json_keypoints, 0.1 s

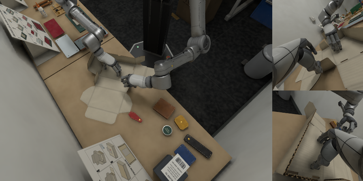R 586 -41 817, 18 3 -98, -1 100 3, 91, tips 10 -3 133, 24 105 135, 6 104 135, -11 105 131. L 660 123 873, 14 -48 -86, -23 83 -50, 16, tips 17 -32 118, 17 -81 123, 7 -47 80, -11 -43 72. Base. Camera 968 371 1654, -34 -22 -91, -44 90 -5
{"right": {"points": [564.5, -44.0, 935.3, 586.6, -96.0, 815.8, 585.1, 14.7, 818.7], "thumb": [9.9, -2.7, 133.5], "index": [24.3, 104.7, 135.0], "middle": [6.3, 103.9, 135.3], "ring": [-11.2, 104.6, 131.2]}, "left": {"points": [642.5, 180.8, 977.1, 655.4, 137.8, 864.3, 663.7, 107.6, 882.6], "thumb": [16.9, -31.5, 118.2], "index": [16.6, -81.2, 123.3], "middle": [6.6, -46.8, 79.8], "ring": [-10.8, -43.4, 71.8]}, "base": [0.0, 0.0, 0.000]}

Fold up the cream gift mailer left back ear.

{"right": {"points": [565.3, -42.7, 921.6, 586.5, -96.5, 803.5, 585.7, 11.0, 803.4], "thumb": [9.9, 0.2, 134.3], "index": [24.4, 102.9, 136.1], "middle": [6.2, 103.6, 135.3], "ring": [-11.2, 104.5, 131.6]}, "left": {"points": [646.5, 158.8, 969.3, 657.8, 118.9, 854.6, 667.9, 82.8, 876.3], "thumb": [15.4, -23.8, 121.8], "index": [15.9, -81.4, 123.1], "middle": [6.6, -46.8, 80.6], "ring": [-10.1, -43.4, 71.4]}, "base": [-0.1, 0.1, 0.000]}
